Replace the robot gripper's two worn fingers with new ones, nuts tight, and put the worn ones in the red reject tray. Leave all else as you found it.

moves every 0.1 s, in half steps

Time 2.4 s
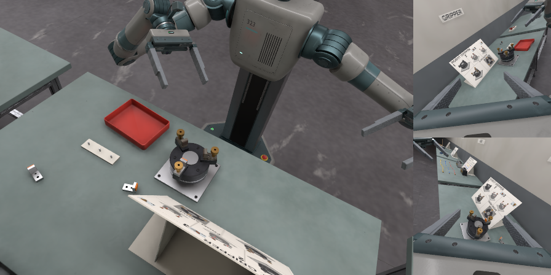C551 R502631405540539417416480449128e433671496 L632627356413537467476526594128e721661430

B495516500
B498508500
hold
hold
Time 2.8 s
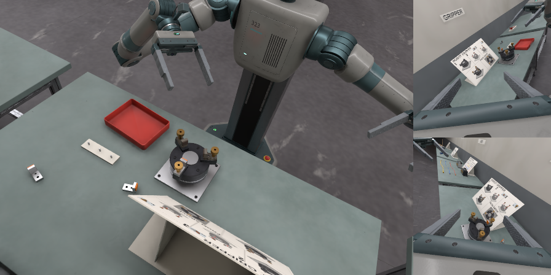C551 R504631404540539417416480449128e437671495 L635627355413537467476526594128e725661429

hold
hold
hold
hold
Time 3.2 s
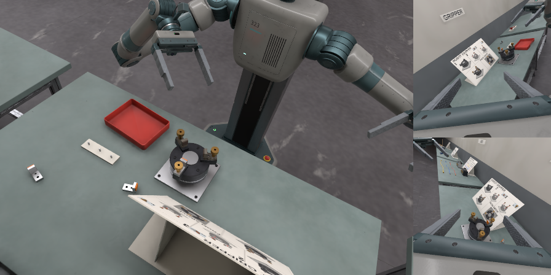C551 R505631404540539417416480449128e437670494 L635627355413537467476526594128e725661429

hold
R478512496508498501500 L492522504498502499500
R458526486518494503500 L488550504
R432546477529490502500 L481586506497504497500
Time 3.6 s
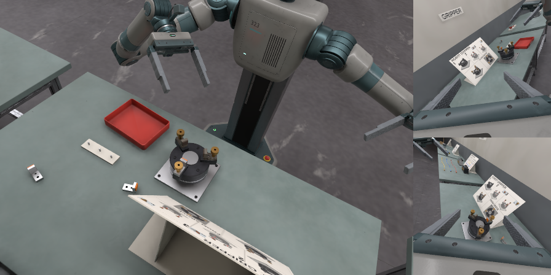C551 R501633402542544421417482447128e437670495 L634632355413537468477527594128e725663430

R413558470537488503500 L474608505495506496500
R403562468542486503500 L472626507495506496500
R405560469542486503460 L469634508495506496479
R420550474535488503460 L469638508495506496500
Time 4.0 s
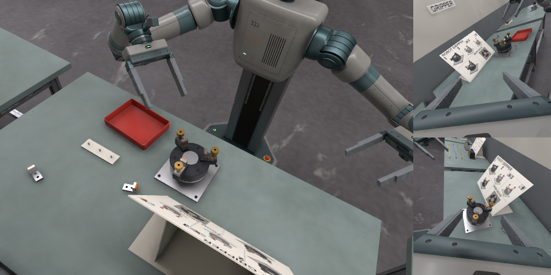C551 R486644397547561436422495437098e434664495 L629653355413538470481530593109e722672437

R439538481527492502460 L469638508495508496463
R461522490516496502460 L465638508493508495500
R480512497507498503471 L458632510492510493479
L433610513487516489500
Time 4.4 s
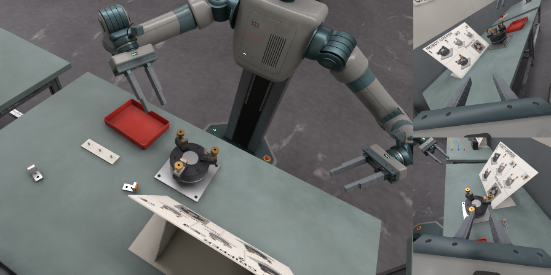C551 R479648395548567444424500435044e433661492 L623675356412539473486534593065e718681444

R499500504 L406582516482522487479
L380548519475530482500
L366522520471534481500
L359506522465538478500
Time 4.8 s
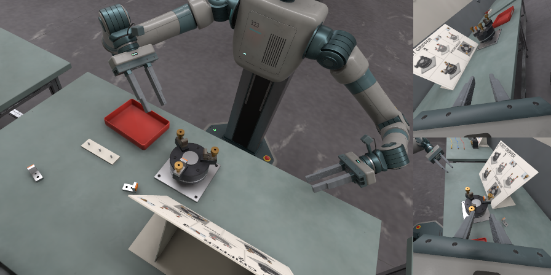C551 R479648395548568444424500435044e433661492 L604684359412544482505547588044e715683435

L361500523463538478500
L375496521465538480500e473438362
L390496521467534481500e469436371
L401496519468534482500e462440379
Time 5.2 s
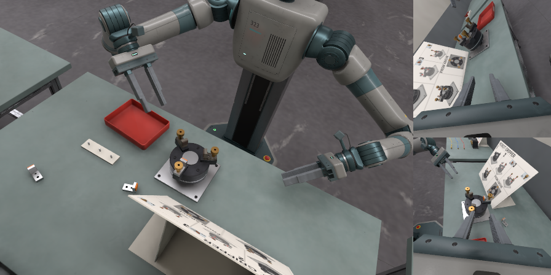C551 R479648395548568444424500435044e433661492 L583684362415551491529561574044e711674413

L410496518468532482500e444466392
L415494515468532482500
L415494515468534482500
R499498502 L411494516465538480500
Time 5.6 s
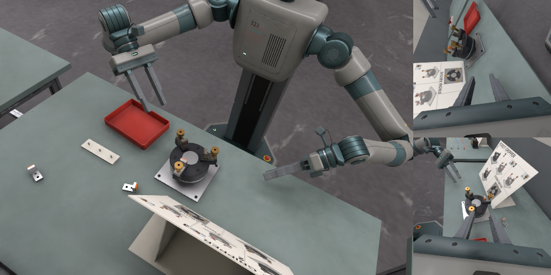C551 R479648395548568444424500435044e433661492 L569684364419559496548569555044e700671397

L404494517460544476500
L401486519456548475500
L405462520457550473500
L415432517460550474500
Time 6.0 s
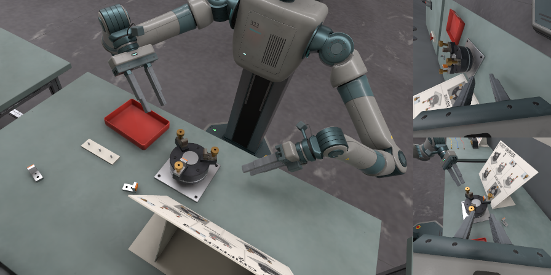C551 R479648395548568444424500435044e433660492 L553681367428569502568570523044e679674381

L432400515466542477500
L446380514471538481500
L448376513468544477500
L442388517464554471500
